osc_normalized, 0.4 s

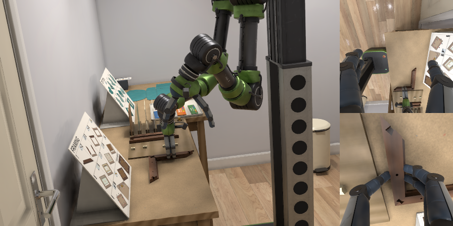R 412 47 821, 0 9 -100, 0 100 9, 23, tips 0 -19 145, 12 21 147, -12 21 147. L 358 496 1092, 2 2 -100, 99 -14 2, 126, tips 0 75 145, 12 -74 147, -12 -74 147. Base. Camera 446 1768 1502, -3 -96 -28, -99 6 -11

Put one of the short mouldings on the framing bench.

[0.014, 0.001, -0.008, 0.003, -0.012, 0.000, 0.86, 0.000, 0.000, 0.000, 0.000, 0.000, 0.000, 0.000, 0.000, 0.000, 0.000, 0.000, 0.000, 0.000, 0.000, 0.000, -1.00, 0.000, 0.000, 0.000, 0.000, 0.000, 0.000, 0.000, 0.000, 0.000, 0.000, 0.000, 0.000]
